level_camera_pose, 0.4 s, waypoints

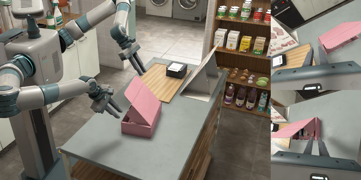R -97 828 1125, 46 83 31, -38 50 -78, 22. L 28 754 1417, 50 85 -17, -59 19 -79, 22. Base. Camera 992, -1 52 85, 100 1 0
R476707531546583531462550422022 L507688604550585483441519421022 B500500500

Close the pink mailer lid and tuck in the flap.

R478701532533550580447580472022 L503683585525596490406521473022
